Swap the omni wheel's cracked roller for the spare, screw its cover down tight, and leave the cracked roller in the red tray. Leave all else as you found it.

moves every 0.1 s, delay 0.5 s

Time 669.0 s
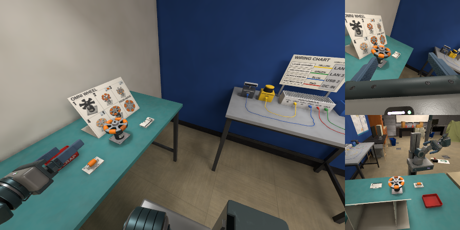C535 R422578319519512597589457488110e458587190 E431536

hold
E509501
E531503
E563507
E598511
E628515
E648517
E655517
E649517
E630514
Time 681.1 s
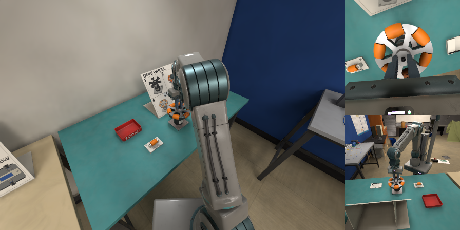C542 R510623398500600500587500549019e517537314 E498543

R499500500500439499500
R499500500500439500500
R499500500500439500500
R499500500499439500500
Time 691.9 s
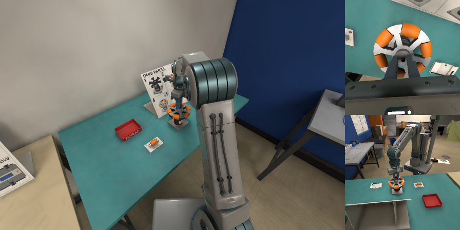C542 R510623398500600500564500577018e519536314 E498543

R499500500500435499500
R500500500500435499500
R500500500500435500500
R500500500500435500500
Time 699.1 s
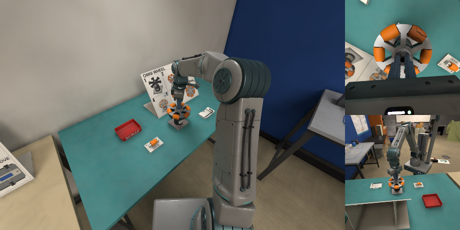C542 R511623398501600500506500400009e541538319 E498543

R499500499500460500500
hold
hold
hold
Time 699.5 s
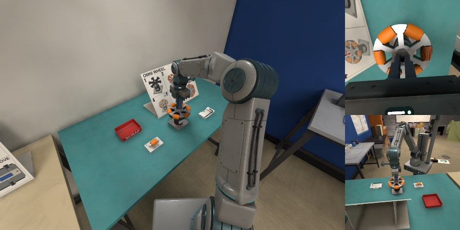C543 R511622398501600500582499443009e547540321 E498543

R499500499500525501514
R499500499500550501509
R499500500500564501500
R500500500500565500500
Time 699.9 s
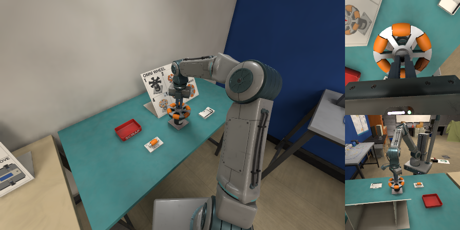C543 R510622398500600500597500475009e550541322 E498543

R501500500500565500500
R500499500500565501500
R500499500500565501500
R501500500500564501500
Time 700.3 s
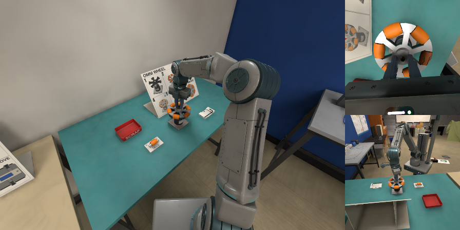C542 R510622398500600500570500428018e546539321 E498543

R500500500500564500500
R500500500500564500500
R500500500500565501500
R500500500500565501500
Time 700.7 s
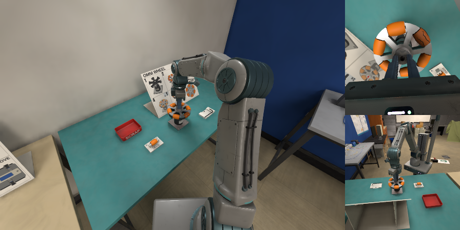C542 R510622398500600500487500401018e540537319 E498543

R500500499500565501500
R499500500500564500500
R500500500500564500500
R500499500500564501500
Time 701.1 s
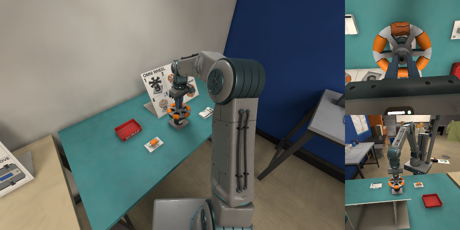C543 R510622398500600500414500448018e534536317 E498543

R500500500500565501500
R500500500500565501500
R500500500500565500500
R500500500500564500500
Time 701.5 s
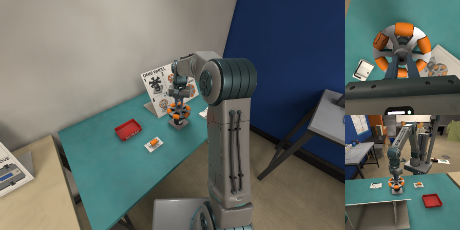C542 R510622398500600500406501535018e529536316 E498543

R500500499500564500500
R500500500501565501500
R500500500501565501500
R500500500500556500482
